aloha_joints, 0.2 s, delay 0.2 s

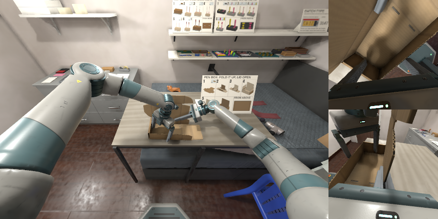R joints 46 34 -50 77 -70 65 -72, 664 -88 57, 1 88 -47, 100 -2 0, 3. L joints 95 9 -120 94 -86 70 40, 564 25 31, -2 15 -99, -68 -72 -10, 127. Torso joints 753. Base. Head 0 43. Camera 138 -1 644, 73 0 -68, 0 -100 0
[1.661, 0.149, -2.090, 1.639, -1.506, 1.216, 0.699, 0.99, 0.806, 0.593, -0.868, 1.349, -1.216, 1.127, -1.258, 0.02, 0.753, 0.000, 0.000, 0.000, 0.001, 0.749]

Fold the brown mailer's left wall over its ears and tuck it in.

[1.672, 0.183, -2.072, 1.673, -1.511, 1.191, 0.722, 1.00, 0.806, 0.591, -0.862, 1.319, -1.201, 1.159, -1.297, 0.00, 0.753, 0.000, 0.000, 0.000, 0.000, 0.750]
